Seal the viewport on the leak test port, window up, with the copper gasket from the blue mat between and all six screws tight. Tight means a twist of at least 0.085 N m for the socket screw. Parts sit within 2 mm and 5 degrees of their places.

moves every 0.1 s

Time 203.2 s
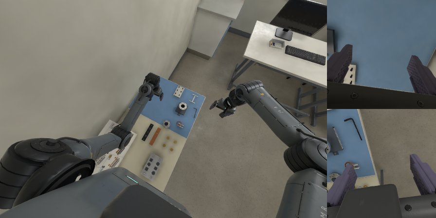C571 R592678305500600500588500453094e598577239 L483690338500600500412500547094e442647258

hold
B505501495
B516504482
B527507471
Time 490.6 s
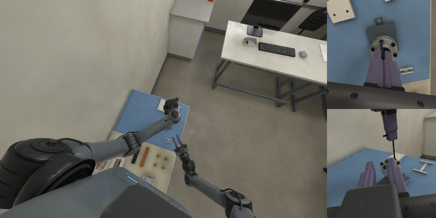C571 R519708270459500591591500541024e576641191 L510710311500600500573500432004e455645254

L500500500500545500500
L499501500500552499500
L500500500500553500500
L500500500500553500500
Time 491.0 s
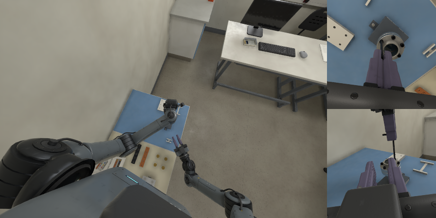C571 R519708270459500591591500541024e576641191 L511710311500600500508500400004e449647253

L500500500500553500500
L499500500500553500500
L499500500501552500500
L499500500501552500500
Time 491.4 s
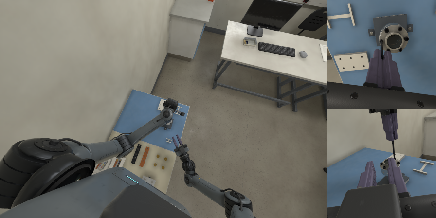C571 R519708270459500591591500541024e576641191 L510710311501600500434500425004e445648251

L499500500500553501500
L500501501500553501500
L499501501500552500500
L499500500500552500500
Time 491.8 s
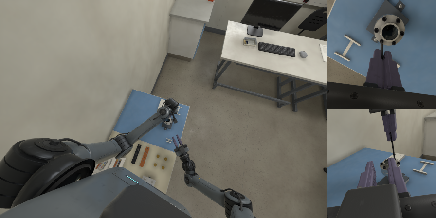C571 R519708270459500591591500541024e576641191 L510710311500600500400500497004e443649251

L499500500501552500500
L500500500500552500500
L500500501500552500500
L500501501500552500500
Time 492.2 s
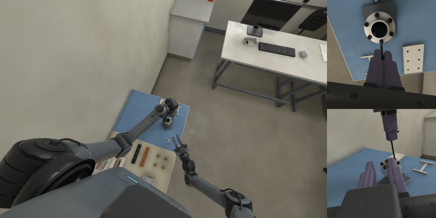C571 R519708270459500591591500541024e576641191 L510710311500600500422500562004e443649252

L500501501500552500500
L500501500501552500500
L500500500501553500500e503497512
L500501500500552500500
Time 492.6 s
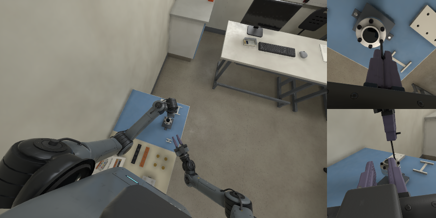C571 R519708270459500591591500541024e576641191 L510710311500600500501500600004e444648255

L500501501500552500500
L500501500500553500500
L500500501500553500500
L500501501500552500500
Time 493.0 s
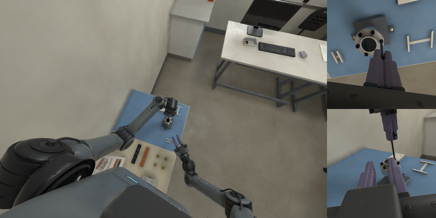C571 R519708270459500591591500541024e576641191 L510710311500600500573500569004e446646262

L499501501501548500500e499496512
L499501500501530500500
L499500500501511501500
hold
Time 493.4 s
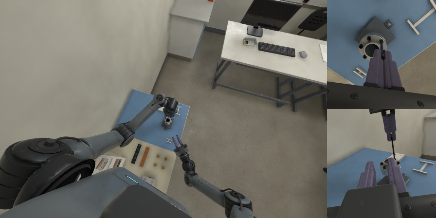C571 R519708270459500591591500541024e576641191 L510710311500600500596500528004e446645265

hold
L499500501500522500500e499501499
L499500501500541500500e499501499
L500500501500530500500
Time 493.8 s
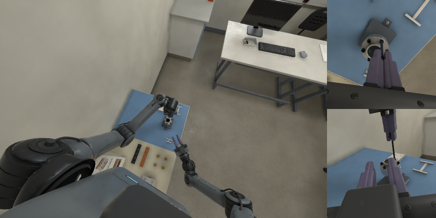C571 R519708270459500591591500541024e576641191 L510710311500600500600500507004e446645265

L500500501500511500500
hold
hold
L500500501500493500500
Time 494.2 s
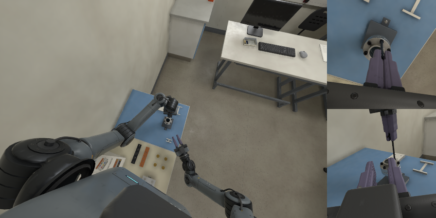C571 R519708270459500591591500541024e576641191 L510710311500600500599500489005e447645265

L500500501500486500500
L499497501501488500500
L499493500501491500500
L500494500500475500500
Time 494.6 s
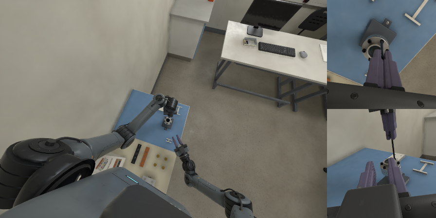C571 R519708270459500591591500541024e576641191 L510709312500600500600500506004e447646262

L501497500500456500500
L500499499500447500500
L500498499501446500500
L500499499501447500500
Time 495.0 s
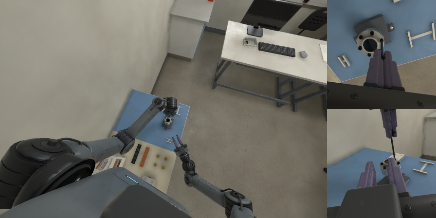C571 R519708270459500591591500541024e576641191 L510708311500600500569500572004e446647256

L499498499500449500500
L498494496500463500500
L497489492500480500500
L496490486500486500500
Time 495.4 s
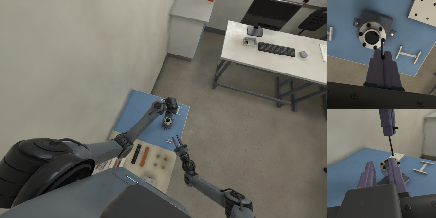C571 R519708270459500591591500541024e576641191 L510705310500600500519500598004e444649251

L494493483500486500500
L494496481500486500500
L494497481500486500500
L494498483500486500500
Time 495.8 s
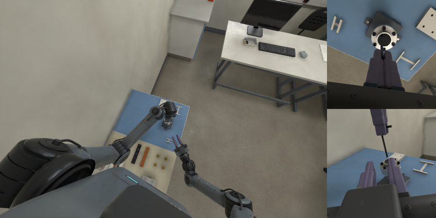C571 R519708270459500591591500541024e576641191 L507703301500600500497500600004e440650243

L495499485500484500500
L497499491500470500500
L499500497500455500500
L500500500500448500500
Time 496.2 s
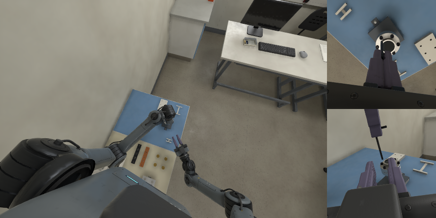C571 R519708270459500591591500541024e576641191 L505702297500600500453500588004e435650241

L501500500500446500500
L500500500500446500500
L500500500500446500500
L501500500500446500500
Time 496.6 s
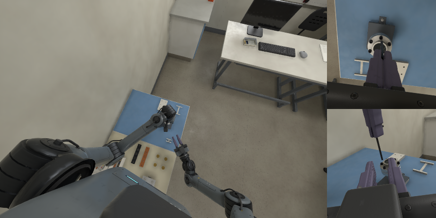C571 R519708270459500591591500541024e576641191 L506702297500600500403500525004e433650243

L501500500500446500500
L500500500500446500500
L500500500500446500500
L500500501500446500500
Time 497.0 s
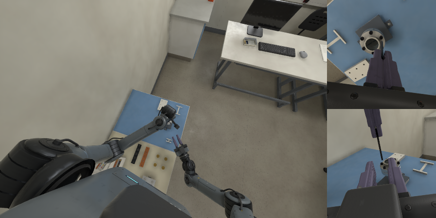C571 R519708270459500591591500541024e576641191 L506702297500600500416500445004e432650246

L500500501500446500500
L500500500500446500500
L501499500500446501500
L500500500500446501500
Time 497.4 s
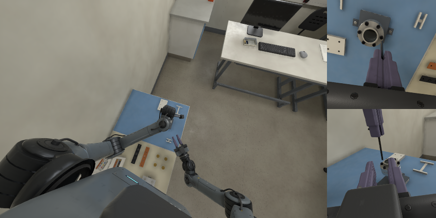C571 R519708270459500591591500541024e576641191 L506702297500600500474500403004e433650251

L500500500500446500500
L500500500500447500500
L500500500500450500500
L500500500500469500500
